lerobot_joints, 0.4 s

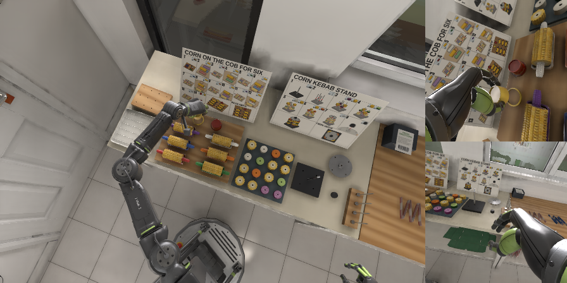R joints 69 77 -72 100 116 -41 -4, 495 -283 173, -1 51 -86, 93 32 18, 28, tips 15 25 124, 23 68 125, 6 68 125, -10 40 66, -21 39 59. L joints 66 81 -72 66 103 -48 -41, 490 618 103, 5 17 -98, -96 27 0, 39, tips 15 -20 124, 24 -72 125, 6 -77 126, -10 -43 56, -22 -42 50. Torso joints 354. Base. Camera 269 242 1159, 17 20 -96, 76 -65 0
{"right_j1.pos": 68.8, "right_j2.pos": 76.9, "right_j3.pos": -71.9, "right_j4.pos": 100.4, "right_j5.pos": 116.4, "right_j6.pos": -40.6, "right_j7.pos": -4.2, "right_grip.pos": 29, "right_thumb_x.pos": 14.9, "right_thumb_y.pos": 25.1, "right_thumb_z.pos": 124.0, "right_index_x.pos": 23.5, "right_index_y.pos": 68.0, "right_index_z.pos": 125.4, "right_middle_x.pos": 6.2, "right_middle_y.pos": 68.3, "right_middle_z.pos": 125.4, "right_ring_x.pos": -9.6, "right_ring_y.pos": 39.9, "right_ring_z.pos": 66.0, "right_little_x.pos": -21.0, "right_little_y.pos": 39.3, "right_little_z.pos": 59.3, "left_j1.pos": 66.4, "left_j2.pos": 80.6, "left_j3.pos": -71.6, "left_j4.pos": 65.6, "left_j5.pos": 103.4, "left_j6.pos": -48.0, "left_j7.pos": -41.3, "left_grip.pos": 41, "left_thumb_x.pos": 15.4, "left_thumb_y.pos": -20.1, "left_thumb_z.pos": 124.2, "left_index_x.pos": 24.2, "left_index_y.pos": -72.1, "left_index_z.pos": 125.2, "left_middle_x.pos": 6.4, "left_middle_y.pos": -76.5, "left_middle_z.pos": 125.6, "left_ring_x.pos": -10.4, "left_ring_y.pos": -42.5, "left_ring_z.pos": 55.8, "left_little_x.pos": -21.9, "left_little_y.pos": -41.9, "left_little_z.pos": 50.5, "t1.pos": 354.1, "forward.pos": 0.0, "left.pos": 0.0, "turn_left.pos": 0.0}

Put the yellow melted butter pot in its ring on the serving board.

{"right_j1.pos": 68.8, "right_j2.pos": 76.9, "right_j3.pos": -71.9, "right_j4.pos": 100.4, "right_j5.pos": 116.4, "right_j6.pos": -40.6, "right_j7.pos": -4.2, "right_grip.pos": 29, "right_thumb_x.pos": 14.2, "right_thumb_y.pos": 25.1, "right_thumb_z.pos": 124.0, "right_index_x.pos": 23.4, "right_index_y.pos": 67.8, "right_index_z.pos": 125.2, "right_middle_x.pos": 6.0, "right_middle_y.pos": 68.8, "right_middle_z.pos": 125.3, "right_ring_x.pos": -9.7, "right_ring_y.pos": 39.8, "right_ring_z.pos": 66.0, "right_little_x.pos": -21.4, "right_little_y.pos": 39.2, "right_little_z.pos": 58.6, "left_j1.pos": 63.6, "left_j2.pos": 80.3, "left_j3.pos": -72.3, "left_j4.pos": 66.0, "left_j5.pos": 104.3, "left_j6.pos": -44.7, "left_j7.pos": -42.3, "left_grip.pos": 26, "left_thumb_x.pos": 16.4, "left_thumb_y.pos": -39.4, "left_thumb_z.pos": 120.1, "left_index_x.pos": 22.5, "left_index_y.pos": -61.5, "left_index_z.pos": 123.1, "left_middle_x.pos": 6.2, "left_middle_y.pos": -66.4, "left_middle_z.pos": 123.1, "left_ring_x.pos": -10.6, "left_ring_y.pos": -42.7, "left_ring_z.pos": 55.6, "left_little_x.pos": -21.5, "left_little_y.pos": -41.8, "left_little_z.pos": 50.4, "t1.pos": 354.1, "forward.pos": 0.0, "left.pos": -0.1, "turn_left.pos": 0.0}
